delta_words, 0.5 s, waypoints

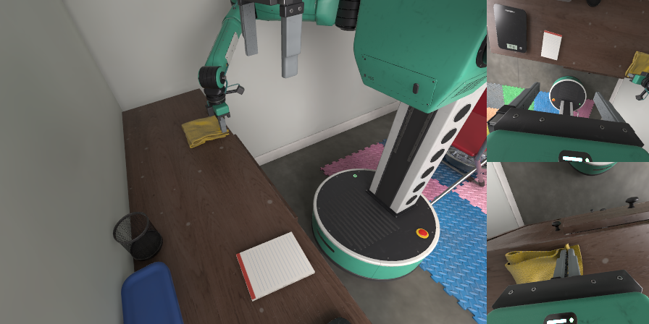R -144 518 754, 0 100 0, 40 0 -92, 3. L 22 128 368, 0 100 -2, -41 2 91, 110. Camera 1342, -8 68 73, 99 12 0

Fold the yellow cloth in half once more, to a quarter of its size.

R left 3 up 29 near 17 tipleft 1 close 3 L left 1
